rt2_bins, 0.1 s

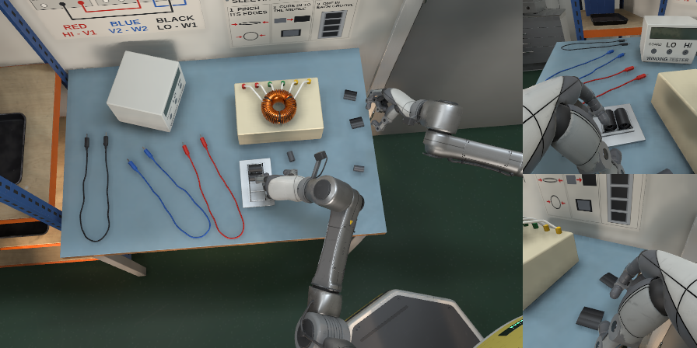R 725 -216 41, 20 54 -82, 94 -35 0, 20, tips 15 25 122, 17 76 123, 7 47 80, -11 43 71. L 734 107 50, 50 -21 -84, -40 -92 0, 23, tips 15 -23 122, 17 -76 123, 7 -47 80, -11 -44 71. Base. Camera 394 355 1382, 26 -15 -95, -56 -83 -2

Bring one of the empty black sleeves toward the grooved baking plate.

0 128 128 128 128 128 128 204 128 128 128 128 128 128 128 128 128 128 128 128 126 116 127 127 128 131 211 128 128 128 128 128 128 128 128 128 128 128 128 128 128 128
